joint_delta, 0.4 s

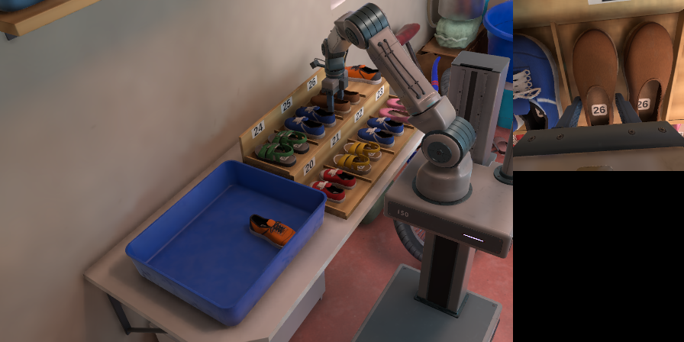R joints 92 39 -34 97 26 53 -46, -173 -481 126, 0 0 -100, -100 0 0, 57. Torso joints 609. Base. Camera 1201 318 1076, -59 -53 -61, -59 80 -12

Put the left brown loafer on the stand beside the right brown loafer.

R501506503497503495500490 B500500500
